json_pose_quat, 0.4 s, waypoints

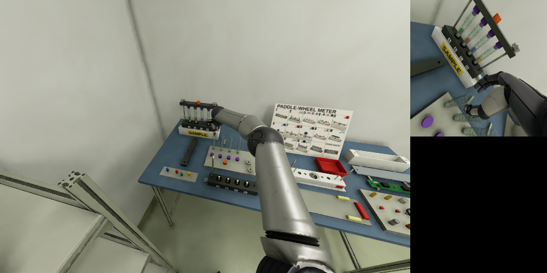R 688 -348 1013, 0 0 -100, 89 -46 0, 37, tips 13 14 104, 20 64 105, 5 64 105, -8 34 56. Base. Head -24 40. Camera 129 -37 1508, 70 -31 -64, -41 -91 0
{"arm": {"position": [0.688, -0.348, 1.013], "rotation": [0.000, -0.856, -0.517, 0.002], "gripper": 0.037, "thumb": [0.013, 0.014, 0.104], "index": [0.020, 0.064, 0.105], "middle": [0.005, 0.064, 0.105], "ring": [-0.008, 0.034, 0.056]}, "base": [0.000, 0.000, 0.000], "head": [-0.420, 0.696]}

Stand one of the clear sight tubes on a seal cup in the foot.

{"arm": {"position": [0.689, -0.347, 0.992], "gripper": 0.030, "thumb": [0.013, 0.019, 0.104], "index": [0.020, 0.061, 0.105], "middle": [0.005, 0.060, 0.105], "ring": [-0.008, 0.034, 0.055]}}
